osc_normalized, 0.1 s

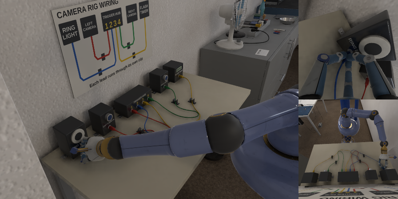R 692 384 820, 85 -2 -53, 24 -87 42, 4, tips 0 -12 144, 3 2 139, -12 8 145. Base. Camera 72 730 1456, 53 -66 -54, -80 -60 -5

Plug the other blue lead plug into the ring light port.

[-0.004, 0.004, 0.002, 0.000, 0.000, 0.000, 1.00, 0.000, 0.000, 0.000, 0.000, 0.000, 0.000, 0.000, 0.000, 0.000, 0.000, 0.000, 0.000]
